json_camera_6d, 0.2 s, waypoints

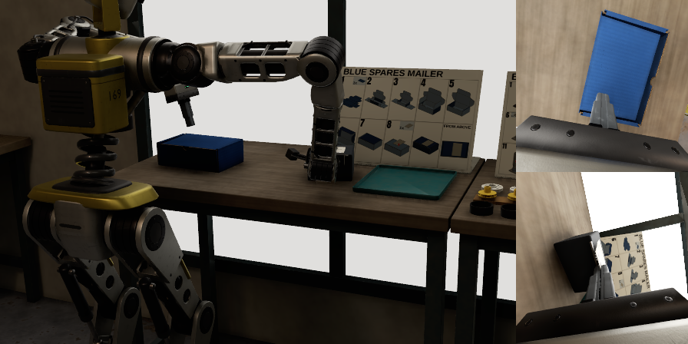R 187 -48 1865, 17 -18 97, -2 -98 -18, 0. L -207 -151 2166, 26 96 13, -49 25 -84, 0. Base. Camera 541, -3 -96 -27
{"right": {"position": [0.187, -0.048, 1.865], "rotation": [-0.985, -0.015, 0.172, -0.016, -0.984, -0.180], "gripper": 0.000}, "left": {"position": [-0.207, -0.151, 2.166], "rotation": [0.833, -0.152, -0.533, -0.489, 0.250, -0.836], "gripper": 0.000}, "base": [0.000, 0.000, 0.000]}

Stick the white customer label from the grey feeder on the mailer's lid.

{"right": {"position": [0.186, -0.067, 1.855], "rotation": [-0.985, -0.014, 0.172, -0.017, -0.984, -0.179], "gripper": 0.000}, "left": {"position": [-0.207, -0.151, 2.166], "rotation": [0.832, -0.152, -0.533, -0.489, 0.251, -0.835], "gripper": 0.000}, "base": [0.000, 0.000, 0.000]}
